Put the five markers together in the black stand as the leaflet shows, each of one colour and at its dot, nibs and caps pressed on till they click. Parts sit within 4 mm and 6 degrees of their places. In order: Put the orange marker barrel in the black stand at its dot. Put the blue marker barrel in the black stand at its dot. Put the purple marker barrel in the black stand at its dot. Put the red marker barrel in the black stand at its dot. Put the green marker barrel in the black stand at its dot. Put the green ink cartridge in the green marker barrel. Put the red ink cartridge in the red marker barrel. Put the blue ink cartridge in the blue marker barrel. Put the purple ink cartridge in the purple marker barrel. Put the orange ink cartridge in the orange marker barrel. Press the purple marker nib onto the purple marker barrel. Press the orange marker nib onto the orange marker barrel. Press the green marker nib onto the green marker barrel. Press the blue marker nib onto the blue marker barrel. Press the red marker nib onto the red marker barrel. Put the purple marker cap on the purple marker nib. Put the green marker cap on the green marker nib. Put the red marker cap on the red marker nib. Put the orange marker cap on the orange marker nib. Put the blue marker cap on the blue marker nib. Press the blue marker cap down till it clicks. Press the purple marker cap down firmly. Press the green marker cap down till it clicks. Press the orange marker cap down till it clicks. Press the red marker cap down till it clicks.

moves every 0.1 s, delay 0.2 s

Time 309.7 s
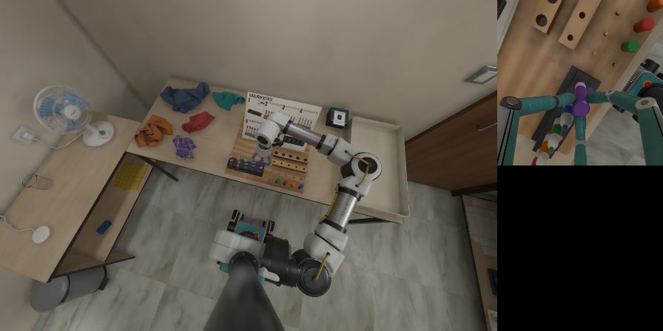C569 R521714339499600498474498403017t500486698i513508698m486508699e600639297

R499500500i488495496m513493495
Rt500508498i490496497m512494496
Rt500506498i491497497m511494496
Ri492497497m510494497
R499501500t500505498m509495497
Rt500505499i492497498
Rt500506498i491496497m512494496
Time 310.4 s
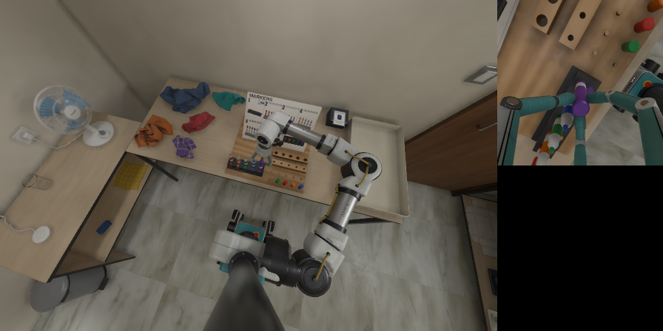C569 R521714339499600498474498403018t500486699i513508699m486508699e600639298

Rt500508497i489495496m514492495
hold
Rt500507498
Rt500504499i494497498m507496498
R499500499t500500501i500500501m500500501
Rt500499500i501501500m499501500
Rt500499500i501501500m499501500
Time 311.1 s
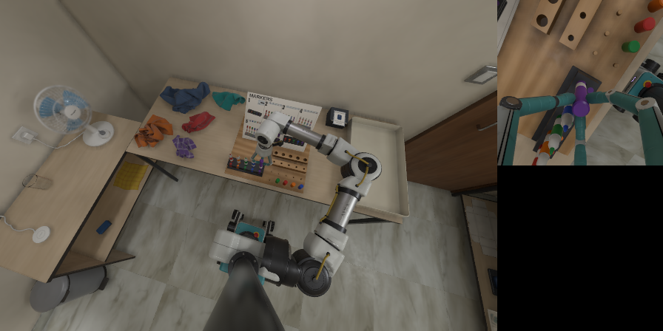C569 R521714340499600498474498403017t500486698i513508698m486508699e601639298

Rt500498499i502501499m499501499
Rt500497500i502501500m498501500
Rt500496500i503502500m497501500
Rt500496501i503501501
Rt500496501i503501501m498501500
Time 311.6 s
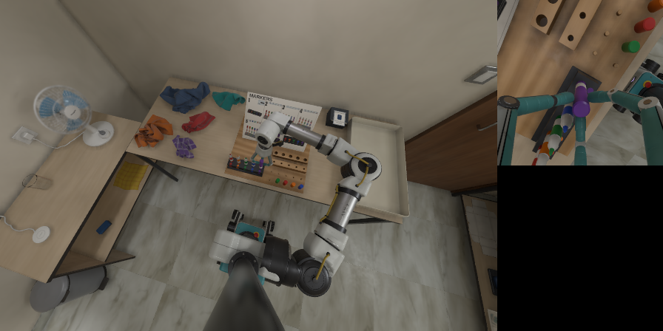C569 R521715339499600498474498403024t500483698i516510698m484510699e601639298

hold
hold
R499498499t500499500
R499493499i501500500
R498485500
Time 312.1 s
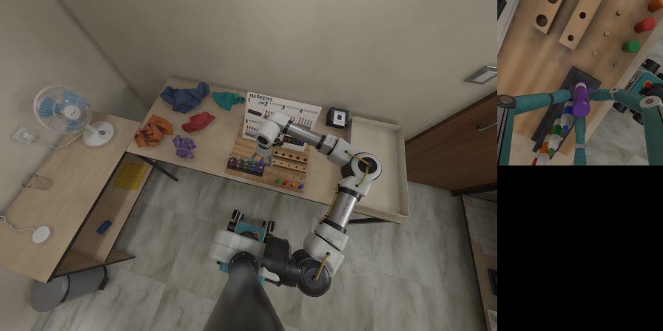C569 R521715339499600498474498403032t500478699i519511699m481511699e601639298

R502475497500501500500
R510467490
R524469480500502500500
R537480470
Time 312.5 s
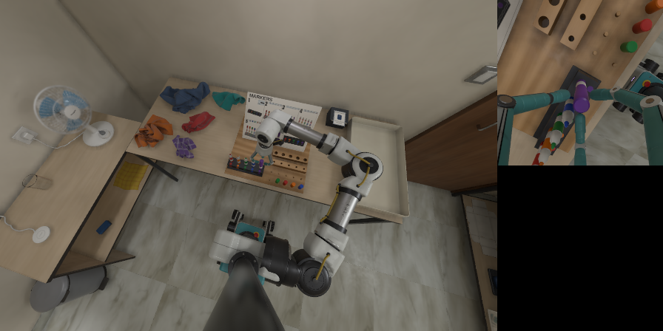C569 R521712339499600498474498403033t500477699i520511699m481511699e601637297

R544498463e544499463
R543516462499502499500e542509464
R536532466e537518468
R527546474499502499500e527526477
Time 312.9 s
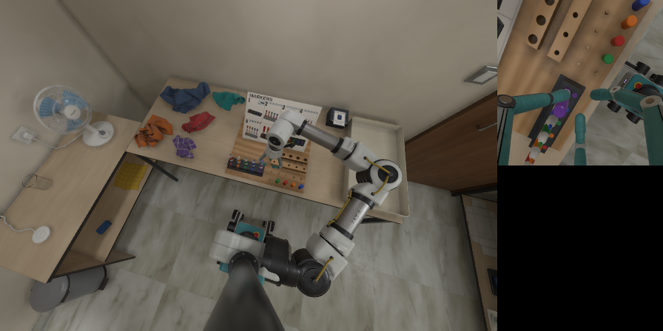C569 R533703330499600498472498404033t500477699i520511699m481511699e612634288

R519556483e521528483
R512560490500502500500
R507557495
R502550497500502500500
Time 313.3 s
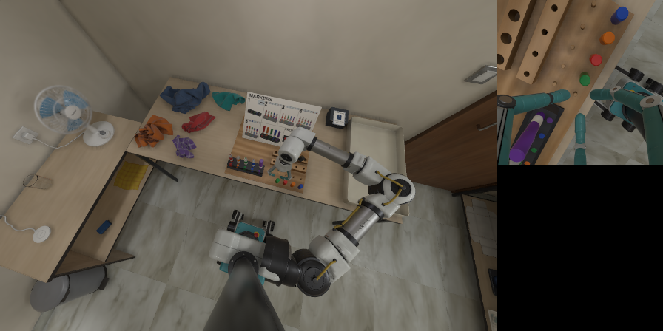C569 R544718321499600498470498405033t500477699i520511699m481511699e622641279

R500538499
R500528499
R499517499
R499508498
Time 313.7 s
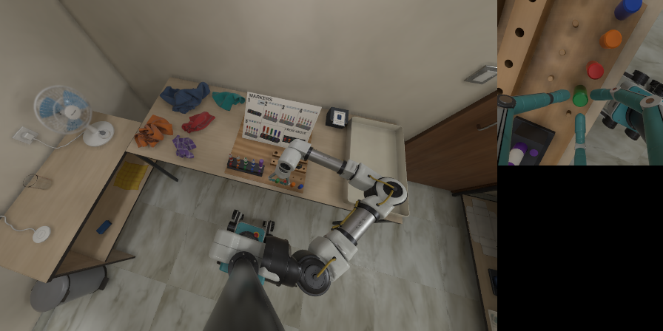C569 R546736319499600497468497405033t500477699i520511699m481511699e624651278

hold
hold
R499499499500501500500
hold
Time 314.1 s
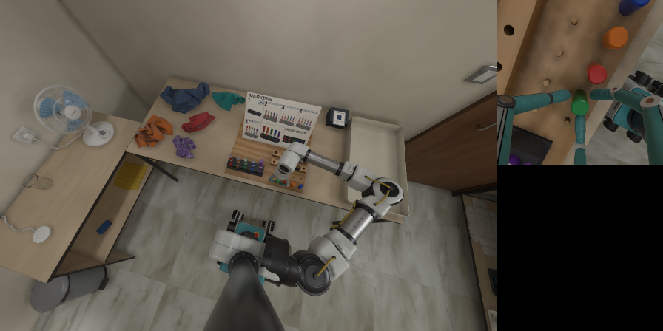C569 R546741319499600498468497405033t500477699i520511699m481511699e624653278

hold
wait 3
R499498500
hold
hold
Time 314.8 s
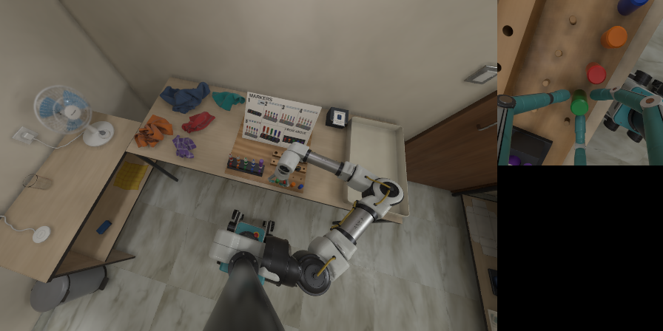C569 R546741319499600498467497406033t500477699i520511699m481511699e624653278

R499498499
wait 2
Rt500503500i498499500m502499500
Rt500505500i496498500m503498500
Rt500505500i496498500m503498500
Rt500504500i496498500m503498500
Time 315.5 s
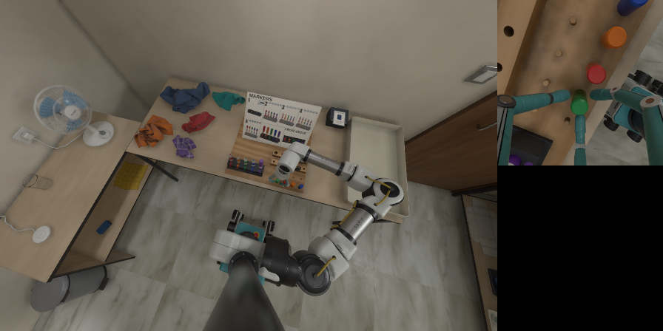C569 R546741319499600498467497406031t500478699i519511699m481511699e624653278

Rt500504499i495497499m504497499
Rt500512496i485492495m515491495
R499498499t500501500i499499500m501499500
R499490499t500505499i493496498m508496498
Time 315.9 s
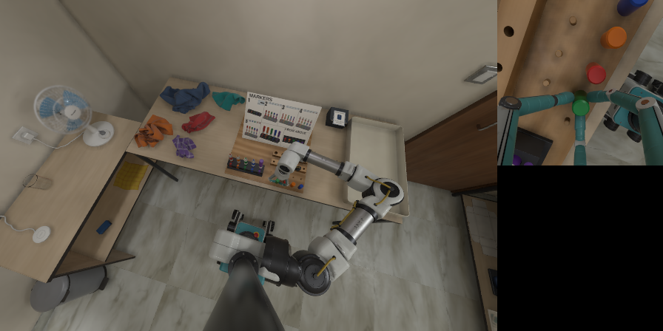C569 R546741319499600498467497406021t500484699i514508699m485509699e624653278

R499479500t500511497i486492495m514492495
R498464500t500510497i487493495m513493495
R497451501500499500500t500507498i491496497m509495497e501474496
R493441504t500504499i494497498m507496498
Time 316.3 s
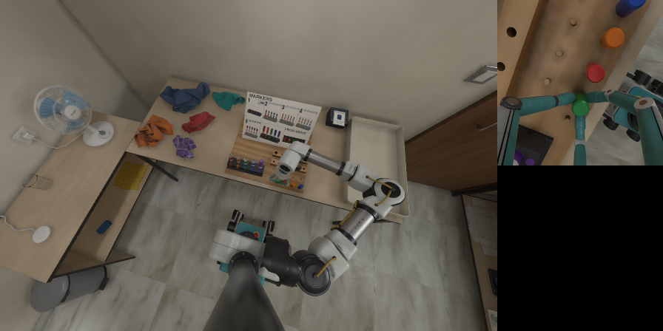C569 R546738319499600498467497406017t500486699i513507699m486508699e624652278

R487437507500498500500t500502499i496499498m505497498
R478438510t500501500i497499499m503498499
R469443514500498499500t500501500i498500499m502498499
R459454519t500503499i496499499m505497498
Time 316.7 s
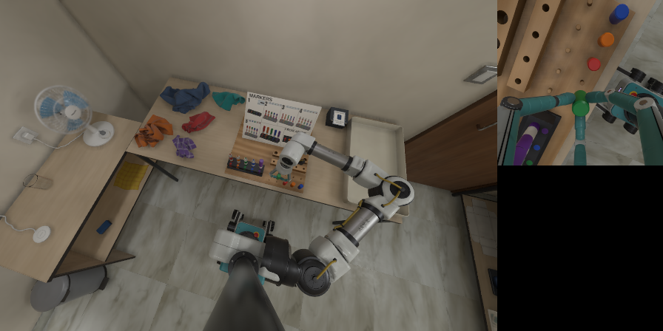C569 R544719321499600498468498405018t500486699i513507699m486508699e623642278

R450467524500498500500
R443481529
R440491532500498500500t500504499i494497498m506496498e447492537
R440497533i493497498m508495498e445494534
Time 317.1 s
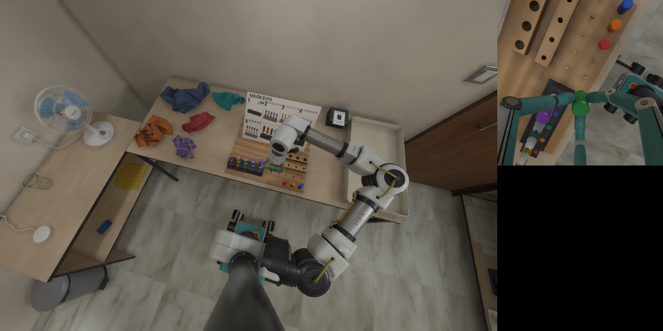C569 R534703326500600498470498405019t500485699i513508699m485508699e611633288

R442500531501498500500t500505498m508495497
R449504526m508496497
R458507521t500504499i494498498m507497498
R471510514501499500500t500504499i493497498m508495497
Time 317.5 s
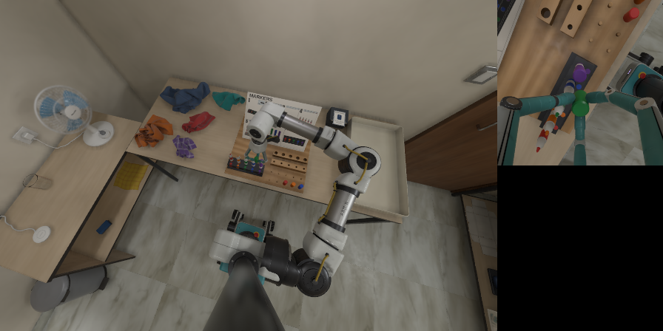C569 R514700337500600497472497404018t500486699i513508699m485508699e592631301

R482511508t500506498i491496497m510494496
R492508503
Rm509495497
Rm510494497
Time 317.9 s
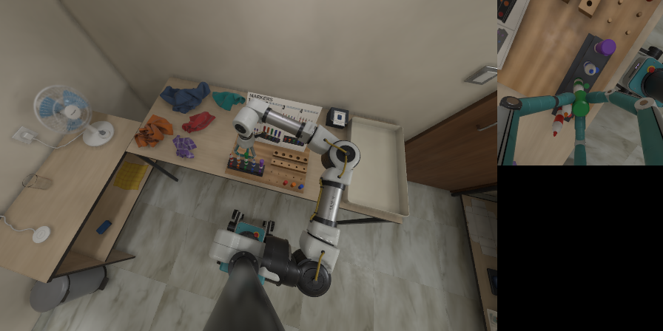C569 R500704345500600497473497404018t500486699i513508699m486508699e581632306

hold
Ri490496497m511494496
Ri491496497m510494496
R499502500t500505499
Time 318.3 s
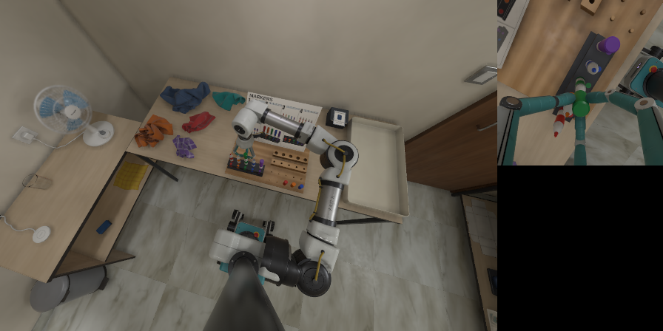C569 R499705345500600498473498404018t500486698i513508699m486508699e580633306

R499506500m509494497
R499511500
R499515500m509495497
R499517500t500505499i493497498m508496497
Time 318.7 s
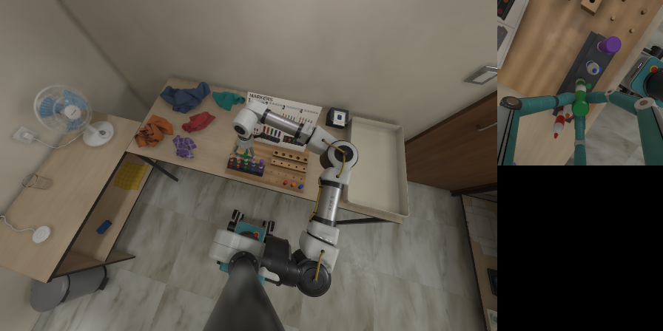C569 R499706345500600498473498404018t500486699i513508699m486508699e580633306

R499517500t500504499i494498498
R499514500t500503499m507497498
R498511500t500502499i496499499m506497498
R498507500m505497498
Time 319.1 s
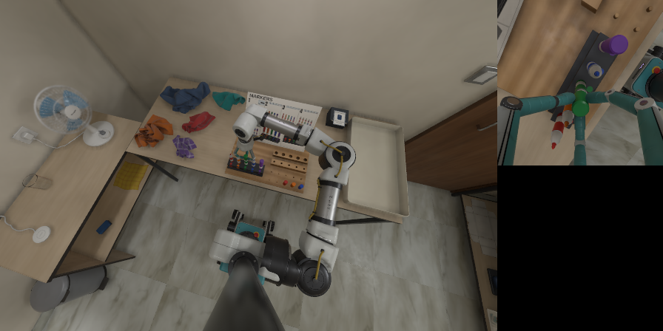C569 R499712345500600498473498404018t500486699i513508699m485508699e580636307

hold
Rt500505499i493497498m508496497
Rt500506498i490496497m511494496
Rt500507498m512494496
Rt500505498i493497497m509495497
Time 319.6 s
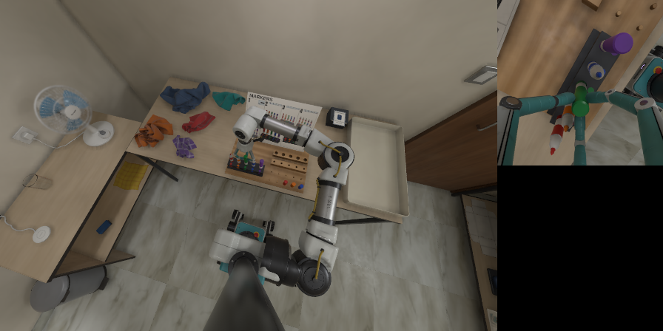C569 R499715346500600498473498404018t500486699i513508699m486508699e580638307

Rt500501500i498499499m503498499
Rt500499500i501500500m499500500
R499499499t500498500i501501500m499501500
Rt500498500i502501500m498501500
Rt500497500i502502500m498501500
Rt500495500i504503500m496502500
Rt500495500m498501500
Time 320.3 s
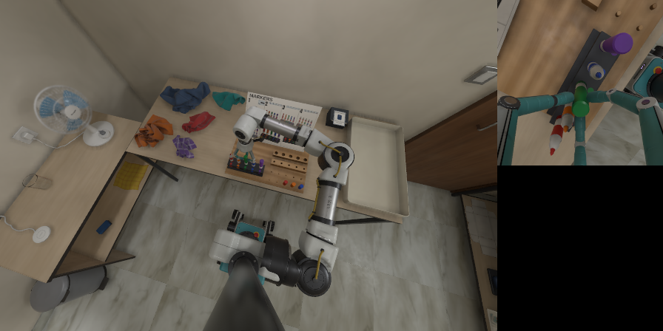C569 R499715345500600498473498404023t500483699i515509699m483510699e580638307

Ri503501501
Rt500498501m500500501
hold
Rm499500500
R499497499
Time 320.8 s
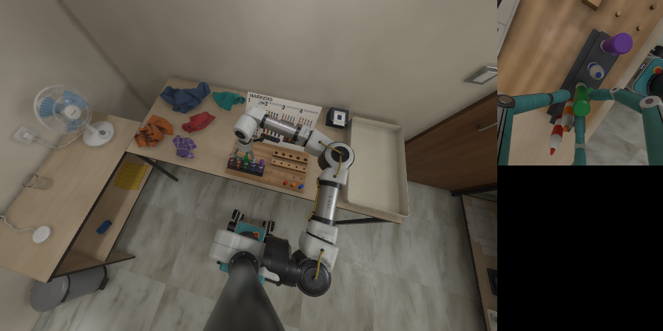C569 R499715345500600498473498404033t500477700i519511700m481511700e580638307

R499490499
R501480499
R507469497
R515464492500501500500
R529468484
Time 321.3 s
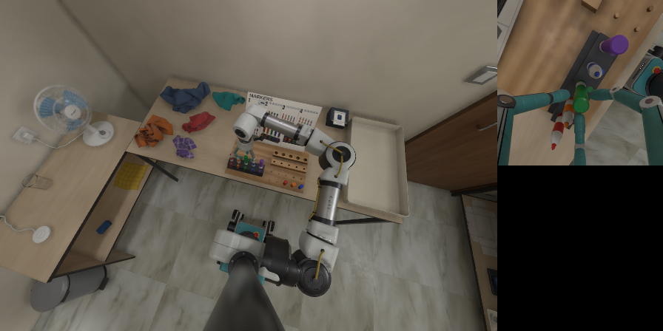C569 R500712345500600498473498404033t500477700i519511700m480511699e580637307

R542478477500501500500
R551487472
R555493470499501500500
R556497470499501500500
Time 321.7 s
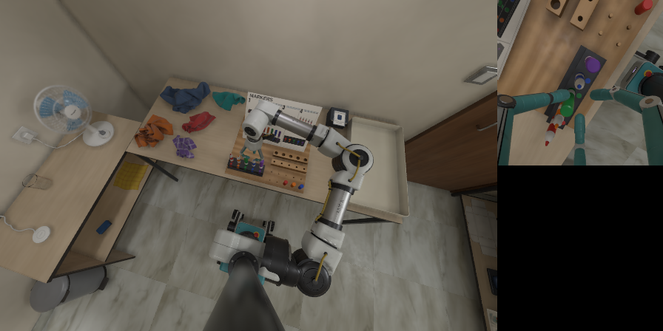C569 R511700340499600498472498404033t500477700i519511700m480511699e590631302

R556501470
R555507470499501499500e550508460
R553513471499502499500e547510458
R549523473e541515460
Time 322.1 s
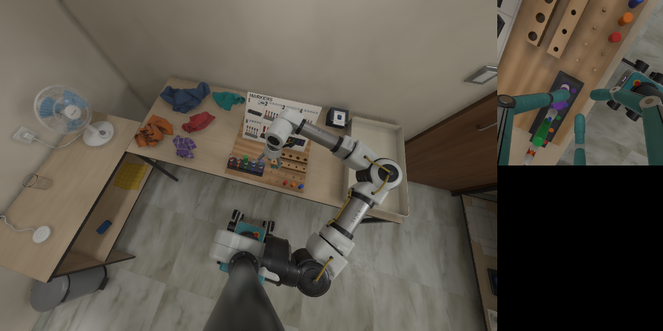C569 R529700331499600498471498404033t500477700i519511700m480511699e609632290

R545533476e538522461
R537543481e532526466
R529550485500501500500e523527473
R520554489
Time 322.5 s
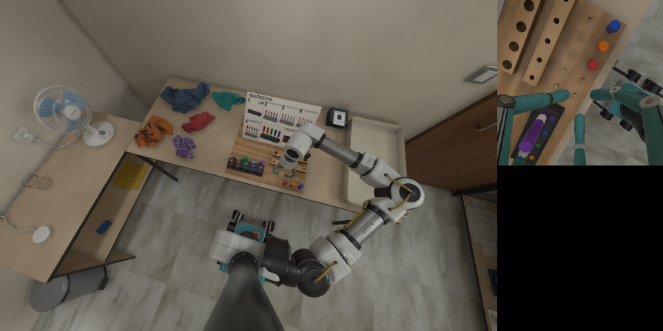C569 R549709320499600498470498405033t500477700i519511700m480511699e624636276

R513554491500501499500
R507549494500501499500
R504542496
R502532498500501500500
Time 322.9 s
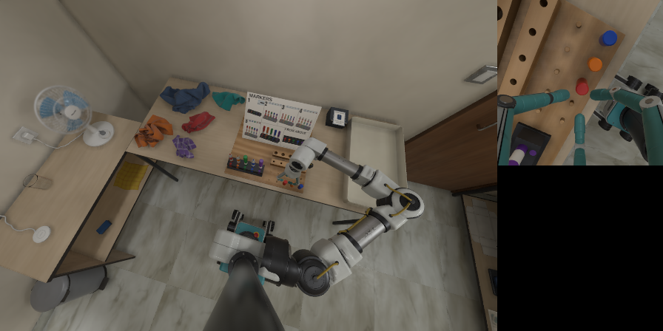C569 R556728317499600498469498405033t500477700i519511700m480511699e631646268

R501522499500501500500
R500512500
hold
hold
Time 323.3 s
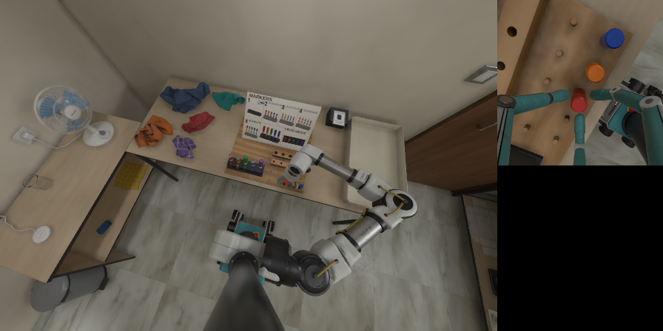C569 R557740316499600497468497405033t500477700i519511700m480511699e631653268

hold
Rt500504500i497498500m502499501
Rt500506500i495497500m504498501
Rt500506500i495497500m504498500
Rt500504499i496498499m505498499
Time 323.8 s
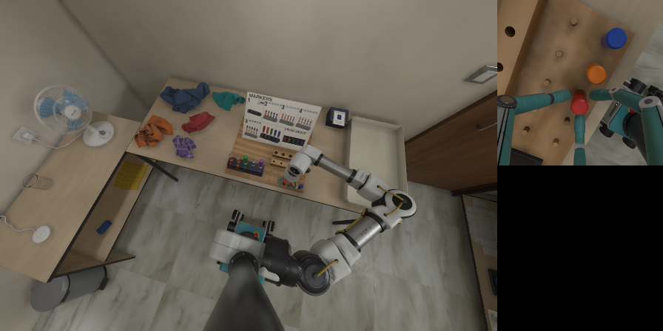C569 R558740316499600497468497405029t500480700i518510700m481510700e631654268

R499497500t500511496i486492495m515492495
R499490500t500501500i499500500m502499500
R498480500t500499501i501501501
R497466500t500498501e501483497
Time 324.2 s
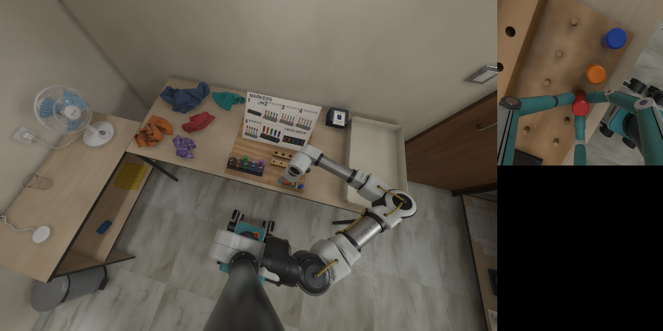C569 R558740316499600497468497405018t500486699i513507699m486508699e631653268

R494453502e500478499
R488444505m502499500e495473505
R481441508500499500500t500501500e489473512
R472444512i499500499m502499499e482472520
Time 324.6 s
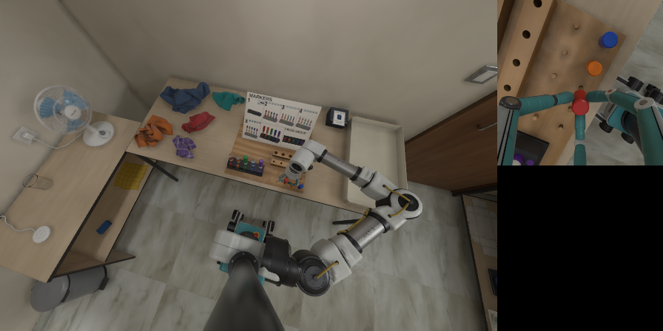C569 R557727317499600498467498405021t500483700i514508700m485509700e631648268

R463450514m502499499
R454459517499499500500m502499499
R448468519500498500500
R444476521m503499499
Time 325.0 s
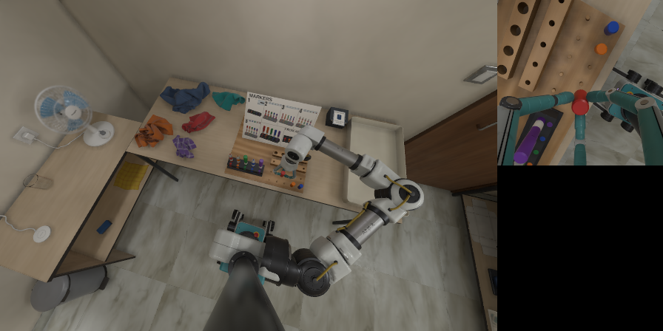C569 R547709322499600498468498405021t500484700i515508699m486508700e625638275

R442482522t500501499
R441487522500499500500i498500500m503498499
R441492522
R441497523e449496531
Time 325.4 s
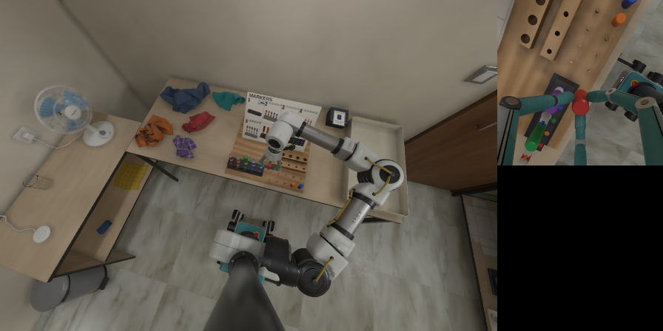C569 R527701329499600497470497405020t500484699i515508699m486509700e610633289

R441500525501499500500e447497528
R442500526501498500500e447497524
R442499526t500501500i498500499
R442500524
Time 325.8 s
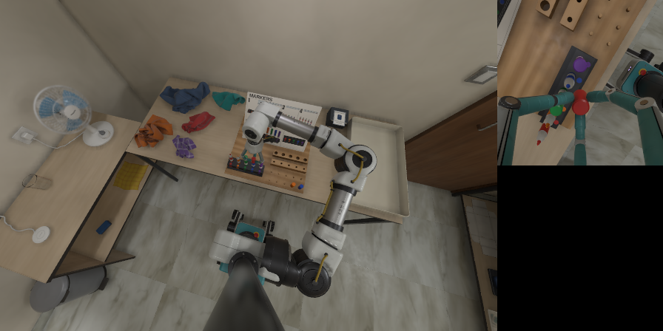C569 R507699338500600497471497404020t500484699i514508700m486508700e591630301

R443501524501499501500
R450504521i498500500
R459507517501499501500
R472510511i497499500
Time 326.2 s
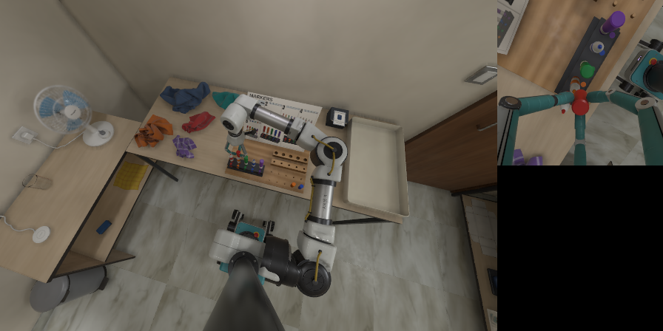C569 R487700347500600497473497404020t500484699i514508699m486508700e570630308

R482511506501499500500
R490507502
Rt500502500
hold
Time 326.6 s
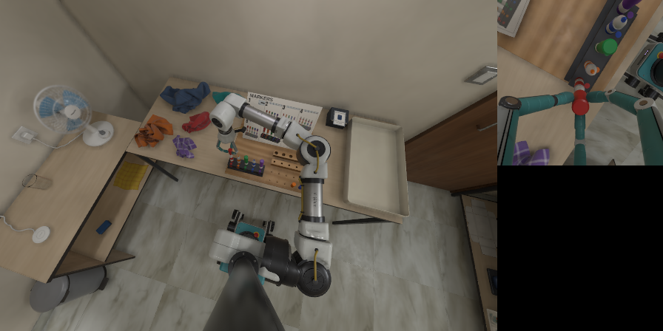C569 R478704351500600497474497404020t500484699i514508700m486508700e559633310

R500500499
Ri498499499m504498499
hold
hold
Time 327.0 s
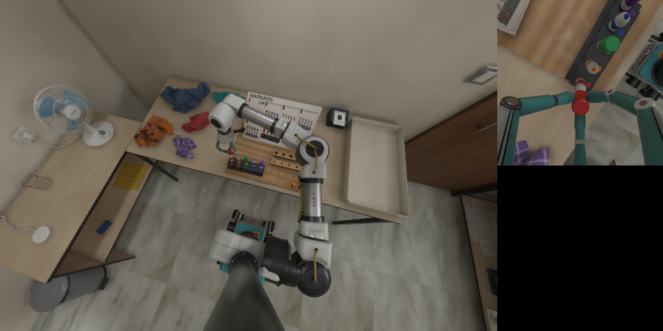C569 R477704351500600497474497403020t500484700i514508700m486508700e558633311

Ri497499499
R499500499
R499503500
R499508500
R499512499
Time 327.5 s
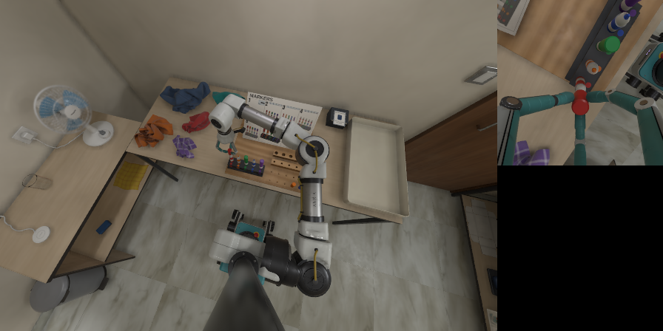C569 R477704351500600497474497404020t500484700i514508700m486508700e558633311

R499515499
R499517499t500502499
R499516499
R498514499
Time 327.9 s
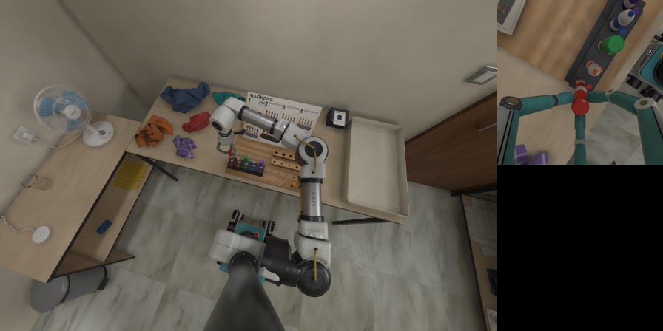C569 R477708351500600497474497404020t500484700i514508700m486508700e558635311

R498510499
hold
hold
Ri497499499
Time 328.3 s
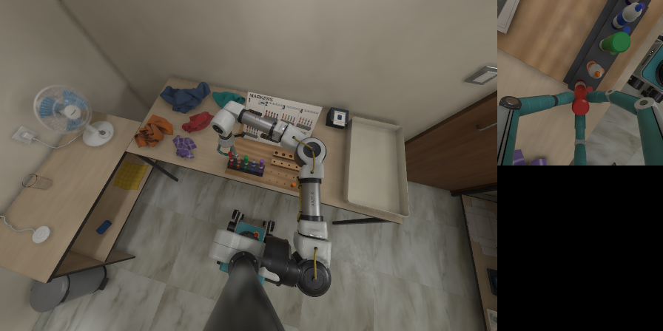C569 R477714351500600497474497404020t500484699i514508700m486508700e558638312

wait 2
Rt500495500i503502499m499501499
Rt500492500i505503499m497502499
Rt500493500i505504499m496502499
Rt500498500i503502500m496502500
